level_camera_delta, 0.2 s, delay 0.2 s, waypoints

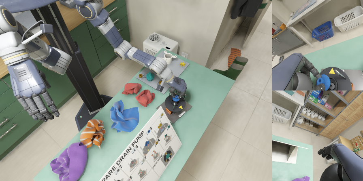R -296 439 284, 0 100 0, 44 0 -90, 96, tips 15 -12 123, 21 106 124, 4 106 125, -13 107 122, -28 104 102. L 168 834 524, 1 100 -1, -97 1 26, 4, tips 15 -31 124, 16 -57 126, 7 -45 64, -10 -41 58, -21 -41 52. Base. Camera 966, -6 82 57, 100 7 0

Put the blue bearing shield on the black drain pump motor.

R500501500500500500500 L500535500502501501496t500492498i501507498m500500500r500500500l500500500 B500500500
